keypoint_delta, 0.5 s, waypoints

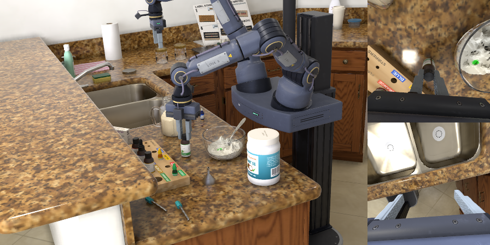R -162 492 2341, 0 100 0, -24 0 97, 110. L -44 652 1530, -1 100 1, 91 1 -42, 20. Base. Camera 732, -3 37 93, 100 7 0

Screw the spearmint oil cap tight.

R499500499501500500501500500 L500503499517500491485500507 B500500500
